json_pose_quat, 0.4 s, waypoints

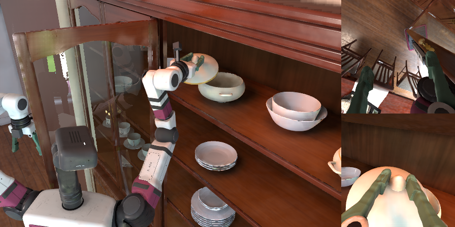R 475 -346 489, 93 -35 5, -35 -93 -8, 29. L 271 287 141, 0 0 -100, 0 -100 0, 100. Camera -611 -425 851, 87 14 -48, 16 -99 1
{"right": {"position": [0.475, -0.346, 0.489], "rotation": [0.100, 0.672, -0.152, 0.718], "gripper": 0.029}, "left": {"position": [0.271, 0.287, 0.141], "rotation": [0.001, -1.000, 0.000, 0.000], "gripper": 0.100}}

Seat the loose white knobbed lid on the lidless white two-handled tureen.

{"right": {"position": [0.495, -0.368, 0.484], "rotation": [0.194, 0.684, -0.236, 0.663], "gripper": 0.001}, "left": {"rotation": [0.000, -1.000, 0.000, 0.000]}}
